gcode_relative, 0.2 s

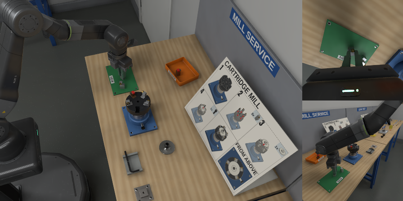R 610 165 45, 1 0 -100, 48 -88 1, 12. Camera 462 -712 1025, 19 56 -80, 95 -32 0

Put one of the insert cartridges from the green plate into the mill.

G91 G1 X0.2 Y-0.4 Z8.6 A0.0 B0.0 C0.0 S0.0
